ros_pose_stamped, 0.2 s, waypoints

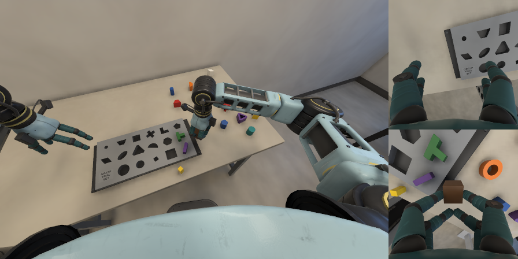R 412 -74 91, 0 0 -100, 77 -64 0, 28, tips 19 -22 130, 19 22 131, -19 7 126, -19 -7 126. L 378 399 164, 0 0 -100, 0 -100 0, 112, tips 19 66 131, 19 -66 131, -19 -66 131, -19 66 131. Base. Camera 123 -7 561, 55 -7 -83, -13 -99 0
right_pose: {position: {x: 0.4116, y: -0.0736, z: 0.0908}, orientation: {x: 0.907, y: 0.422, z: -0.003, w: 0.000}}
right_gripper: {position: 0.0285}
right_thumb: {thumb_x: 0.0186, thumb_y: -0.0222, thumb_z: 0.1304}
right_index: {index_x: 0.0186, index_y: 0.0224, index_z: 0.1308}
right_middle: {middle_x: -0.0186, middle_y: 0.0075, middle_z: 0.1263}
right_ring: {ring_x: -0.0186, ring_y: -0.0071, ring_z: 0.1263}
left_pose: {position: {x: 0.3777, y: 0.3990, z: 0.1642}, orientation: {x: -1.000, y: 0.000, z: 0.001, w: 0.000}}
left_gripper: {position: 0.1117}
left_thumb: {thumb_x: 0.0186, thumb_y: 0.0661, thumb_z: 0.1310}
left_index: {index_x: 0.0186, index_y: -0.0661, index_z: 0.1310}
left_middle: {middle_x: -0.0186, middle_y: -0.0661, middle_z: 0.1310}
left_ring: {ring_x: -0.0186, ring_y: 0.0661, ring_z: 0.1310}
base: {forward: 0.0000, left: 0.0000, turn_left: 0.000}

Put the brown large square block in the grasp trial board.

right_pose: {position: {x: 0.4115, y: -0.0733, z: 0.0910}, orientation: {x: 0.907, y: 0.422, z: -0.003, w: 0.000}}
right_gripper: {position: 0.0135}
right_thumb: {thumb_x: 0.0186, thumb_y: -0.0108, thumb_z: 0.1267}
right_index: {index_x: 0.0186, index_y: 0.0046, index_z: 0.1248}
right_middle: {middle_x: -0.0186, middle_y: 0.0065, middle_z: 0.1260}
right_ring: {ring_x: -0.0186, ring_y: -0.0061, ring_z: 0.1260}
left_pose: {position: {x: 0.3775, y: 0.3990, z: 0.1643}, orientation: {x: -1.000, y: 0.000, z: 0.001, w: 0.001}}
base: {forward: 0.0005, left: -0.0005, turn_left: 0.005}
